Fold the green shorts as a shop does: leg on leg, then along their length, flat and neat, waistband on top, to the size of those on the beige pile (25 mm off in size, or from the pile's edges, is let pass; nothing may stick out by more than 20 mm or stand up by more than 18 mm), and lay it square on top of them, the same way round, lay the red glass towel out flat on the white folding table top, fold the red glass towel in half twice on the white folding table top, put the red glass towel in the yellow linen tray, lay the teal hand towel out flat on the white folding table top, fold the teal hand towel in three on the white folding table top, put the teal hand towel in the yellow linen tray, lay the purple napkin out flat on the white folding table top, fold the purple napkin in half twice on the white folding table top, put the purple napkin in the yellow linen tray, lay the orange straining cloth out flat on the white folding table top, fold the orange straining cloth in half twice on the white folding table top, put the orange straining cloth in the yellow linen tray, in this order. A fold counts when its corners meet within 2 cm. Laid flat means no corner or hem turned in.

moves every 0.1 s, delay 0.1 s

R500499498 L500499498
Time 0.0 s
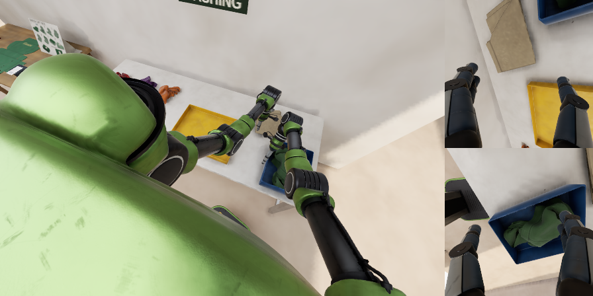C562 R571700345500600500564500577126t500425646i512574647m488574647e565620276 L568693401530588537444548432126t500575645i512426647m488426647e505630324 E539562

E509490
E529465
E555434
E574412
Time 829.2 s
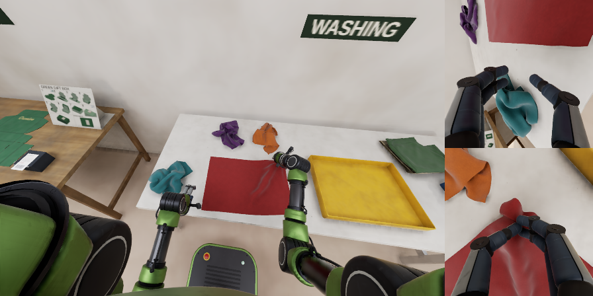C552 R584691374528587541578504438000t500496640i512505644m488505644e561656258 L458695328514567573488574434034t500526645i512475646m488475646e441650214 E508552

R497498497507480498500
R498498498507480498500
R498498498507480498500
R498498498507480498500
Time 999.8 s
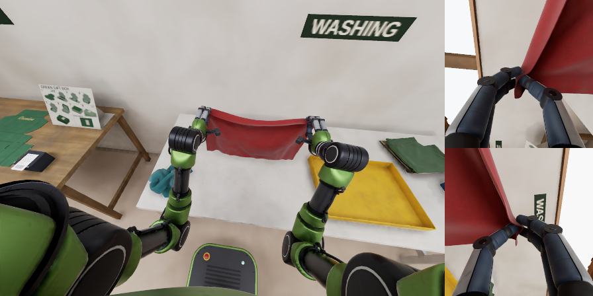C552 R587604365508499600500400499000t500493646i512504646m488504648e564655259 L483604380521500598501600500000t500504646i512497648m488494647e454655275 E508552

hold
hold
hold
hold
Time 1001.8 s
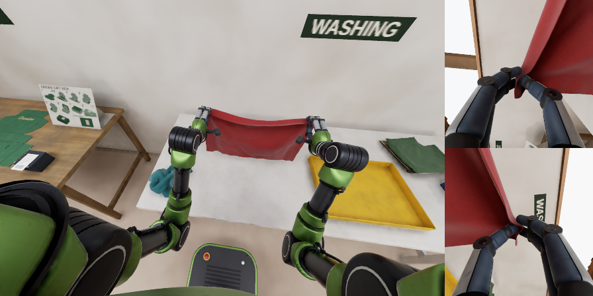C552 R587604365508499600500400499000t500493646i512504646m488504648e564655259 L483604380521500598501600500000t500504646i512497648m488494647e454655275 E508552

hold
B499499500
B493494500
B481485500
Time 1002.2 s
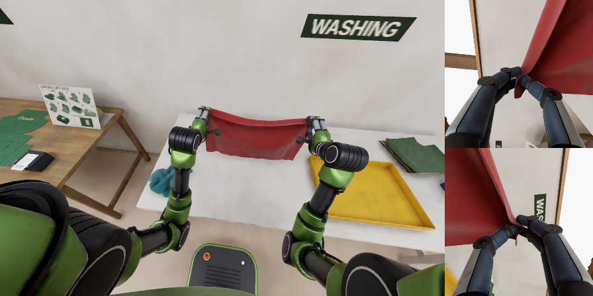C553 R588604365508499600500400499000t500493646i512504646m488504648e564655259 L483604380521500598501600500000t500504646i512497648m488494647e454655274 E508552

B469476501
B462470501
B460469500
L501499498 B464472500
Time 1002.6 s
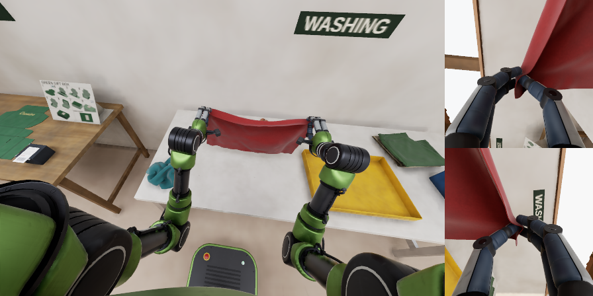C552 R590607356509499600500400499000t500493646i512504646m488504648e565658253 L486607371522500598501600500000t500504646i512497648m488494647e455658269 E508552

B473479501
L495503507499500500500 B487489501
hold
hold
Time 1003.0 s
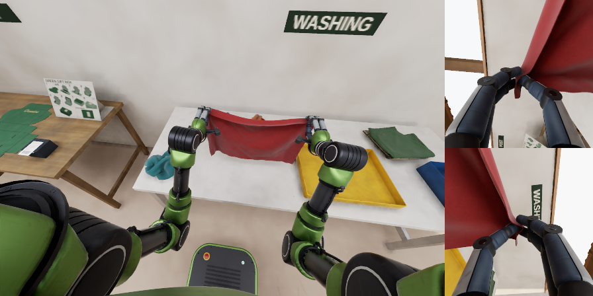C552 R589604361507499600500400499000t500493646i512504646m488504648e566655257 L484603375520500598500600500000t500504646i512497648m488494647e455655271 E508552

hold
hold
hold
L502498494
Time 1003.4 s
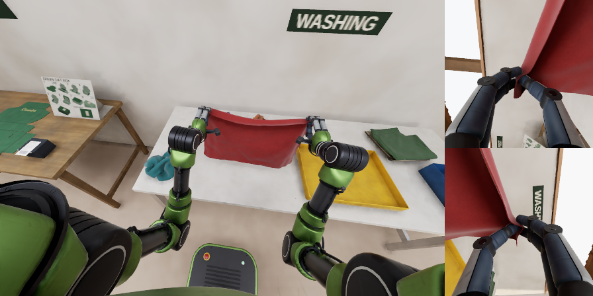C552 R588605365509500600500400500000t500493646i512504646m488504648e565655259 L483605380521500598500600500000t500504646i512497648m488494647e454655275 E508552

hold
L499501501
hold
hold
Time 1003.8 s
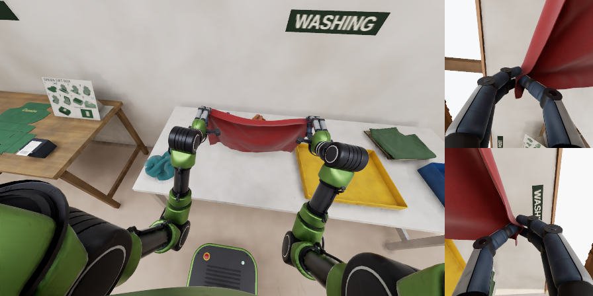C552 R585607365507499600500400499000t500493646i512504646m488504648e563657259 L480607378520500598500600500000t500504646i512497648m488494647e453657273 E508552

hold
R500499498
hold
hold
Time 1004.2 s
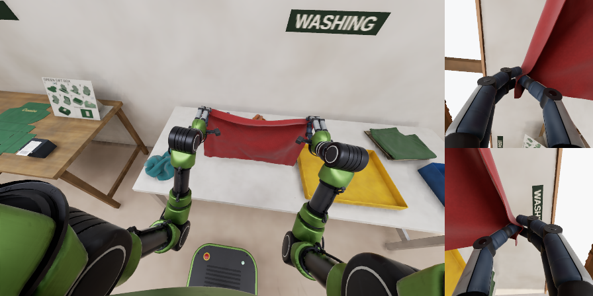C552 R585607365507499600500400499000t500493646i512504646m488504648e563657259 L480607378520500598500600500000t500504646i512497648m488494647e453657273 E508552

hold
R499499499
hold
hold
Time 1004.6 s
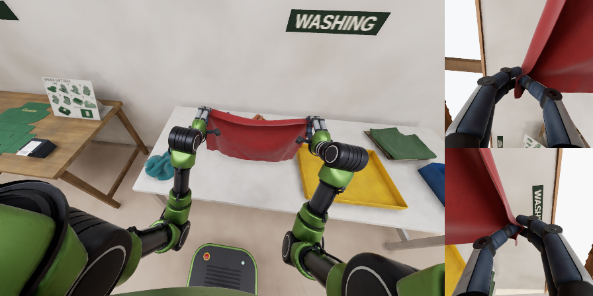C552 R585607365507499600500400499000t500493646i512504646m488504648e563657258 L480607378520500598500600500000t500504646i512497648m488494647e453657273 E508552

hold
R499500504 L499500505
R498501510 L497501512
R496502518500501500500 L496502522500501500500
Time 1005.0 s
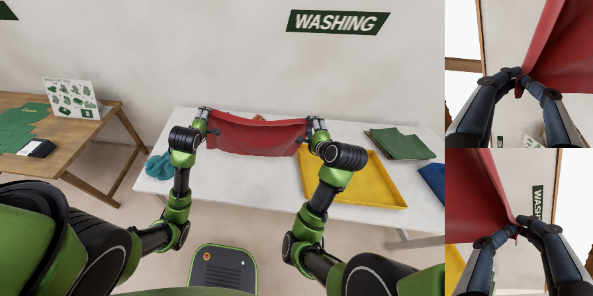C552 R585607366507499600500400499000t500493646i512504646m488504648e563657259 L480607379520500598500600500000t500504646i512497648m488494647e453657273 E508552

R494503523499502500500 L494503528499501500500
R493503527 L494504532499501500500
R493503528499501500500 L494504533499501501500
R493503528499501500500 L494505533
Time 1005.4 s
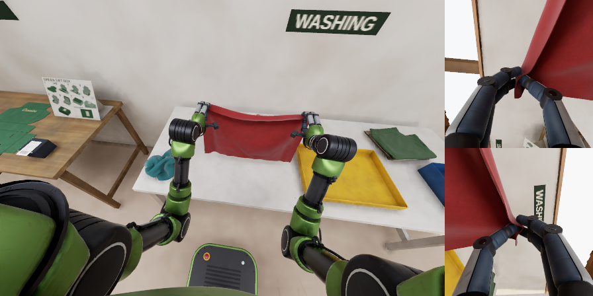C552 R583608374509500600500400500000t500493646i512504646m488504648e563656263 L478608389521501598500600499000t500504646i512497648m488494647e453655278 E508552

R494503527499502500500 L494504533499502500500
R493503528 L494504533
R494504528499502500500 L494504533
R493503528 L494504533500501501500
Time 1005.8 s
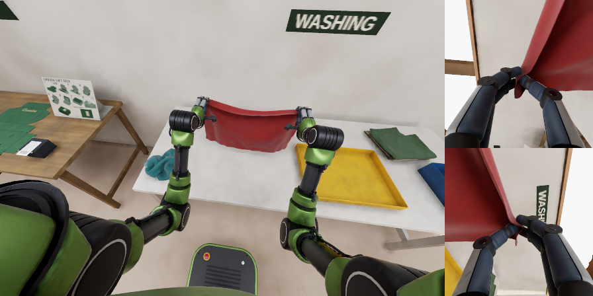C552 R581610384510502599500400501000t500493646i512504646m488504648e563653269 L477610401523502597500600498000t500504646i512497648m488494647e452653286 E508552

R494503528 L494503533500502501500
R493503528499501500500 L494503533
R494504527499502500500 L494504532499501500500
R495503523 L496503526499501500500
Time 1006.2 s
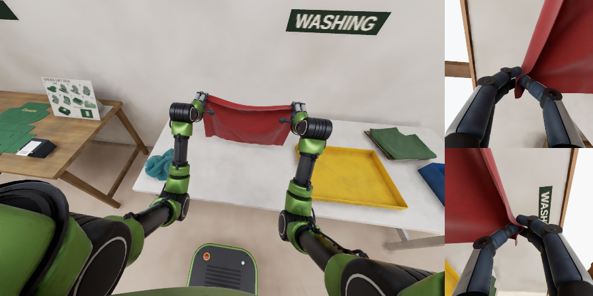C552 R579611395512503599500400503000t500493646i512504646m488504648e562651276 L475612413524503597499600498000t500504646i512497648m488494647e452649293 E508552

R496502517 L496502520
R498500509
R499500503 L499499504
hold
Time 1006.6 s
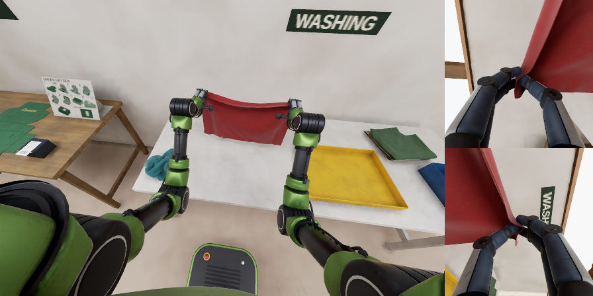C552 R581611402515503599500400503000t500493646i512504646m488504648e562647281 L476611423527503596499600497000t500504646i512497648m488494647e452644301 E508552

hold
hold
hold
hold
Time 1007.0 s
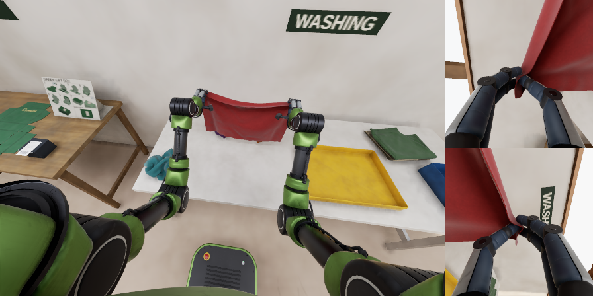C552 R578613401513503599500400503000t500493646i512504646m488504648e561648280 L473613420525503597499600497000t500504646i512497648m488494647e451646298 E508552

hold
R500498498 L501500499
hold
hold
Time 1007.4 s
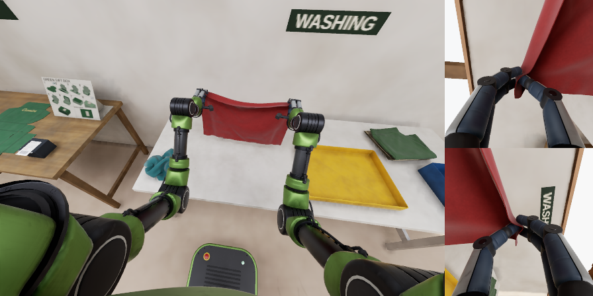C552 R578612401513503599500400503000t500493646i512504646m488504648e561648280 L474613420525503597499600497000t500504646i512497648m488494647e451646298 E508552

hold
R500499499
hold
hold
